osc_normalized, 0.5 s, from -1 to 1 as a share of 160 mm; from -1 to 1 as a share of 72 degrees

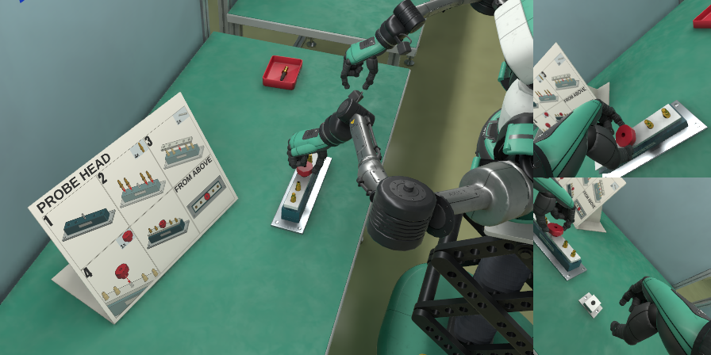R 467 -140 142, 0 0 -100, 94 34 0, 19, tips 15 23 124, 15 71 126, 6 43 74, -10 41 66, -21 39 59. L 501 148 88, 0 0 -100, -100 -7 0, 21, tips 14 -22 124, 16 -71 125, 6 -45 69, -10 -41 62, -22 -41 56. Base. Camera 203 1074 1036, 28 -64 -71, -92 -40 0

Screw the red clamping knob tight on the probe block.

[0.000, 0.000, 0.000, 0.000, 0.000, 0.000, 0.62, 0.000, 0.000, 0.000, 0.000, 0.000, 0.000, 0.000, 0.000, 0.000, 0.000, 0.000, 0.000, 0.000, 0.000, 0.000, 0.000, 0.000, 0.000, 0.000, 0.000, 0.000, 1.00, -0.044, -0.041, 0.009, 0.047, 0.022, -0.003, 0.000, 0.000, 0.000, 0.000, 0.000, 0.000, 0.000, 0.000, 0.000, 0.000, 0.000, 0.000]
